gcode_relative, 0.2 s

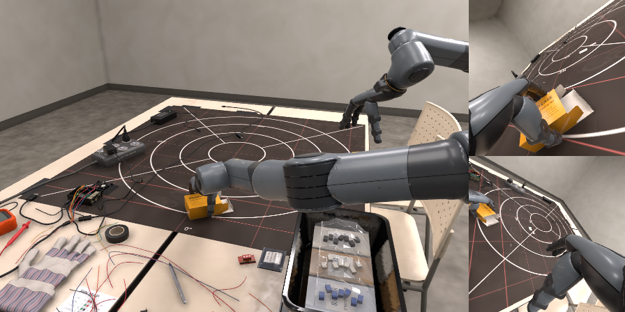R 506 89 275, 0 0 -100, 100 0 0, 96, tips 17 -13 122, 29 106 124, 6 107 125, -18 107 121. L 727 454 28, 23 -4 -97, -96 15 -24, 71, tips 17 -5 124, 28 -92 125, 6 -92 125, -17 -92 121. Camera -150 796 619, 81 -41 -42, -45 -89 0

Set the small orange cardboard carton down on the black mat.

T2 G91 G1 X-0.3 Y0.1 Z5.8 A0.0 B0.0 C0.3 S55.9
